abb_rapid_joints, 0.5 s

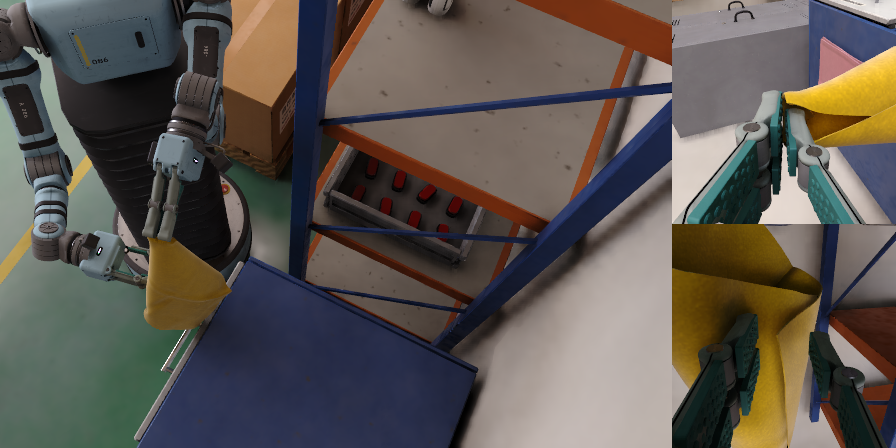R joints 33 2 87 74 -62 124, 568 -29 1215, 55 84 0, -84 55 0, 36. L joints 73 -18 92 12 -94 -107, 592 4 1452, 82 -50 -29, -17 27 -95, 2. Torso joints 484. Camera 1025 68 2367, -36 21 -91, 33 94 8
T_ROB_R: MoveAbsJ [32.5,1.8,87.3,74.1,-61.6,124.2], vmax, fine, tool0;
T_ROB_R: g_MoveTo 35.8;
T_ROB_L: MoveAbsJ [72.5,-17.6,92.5,12.3,-94.1,-106.6], vmax, fine, tool0;
T_ROB_L: g_MoveTo 1.7;
Set_torso [483.5];

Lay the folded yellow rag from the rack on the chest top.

T_ROB_R: MoveAbsJ [34.4,-1.4,83.8,71.7,-60.9,122.6], vmax, fine, tool0;
T_ROB_L: MoveAbsJ [72.5,-17.7,92.5,12.1,-94.1,-106.7], vmax, fine, tool0;
T_ROB_L: g_MoveTo 1.1;
